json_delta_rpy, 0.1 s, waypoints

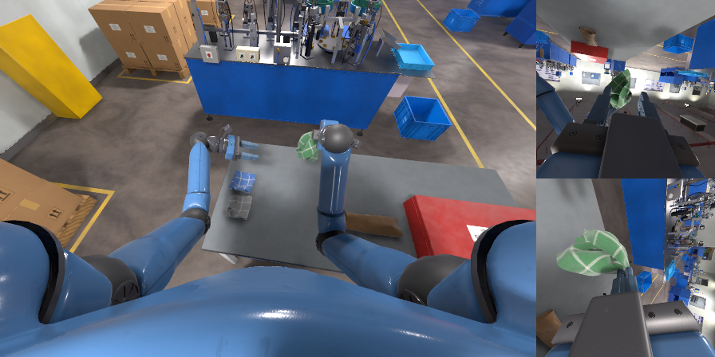R 603 -203 1194, 75 -10 -65, 65 -9 76, 2. L 608 57 1084, 7 -93 -36, 100 5 5, 49. Base. Head 0 58. Camera 99 0 1682, 53 0 -85, 0 -100 0

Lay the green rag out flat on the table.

{"right": {"position": {"x": 0.4, "y": 0.1, "z": 0.2}, "rotation": {"roll": 0.0, "pitch": 0.6, "yaw": 0.0}, "grip": 0.00}, "left": {"position": {"x": 0.1, "y": -7.8, "z": -0.2}, "rotation": {"roll": -3.2, "pitch": 0.9, "yaw": 0.6}}, "base": {"forward": 0.1, "left": 0.4, "turn_left": 0.0}}
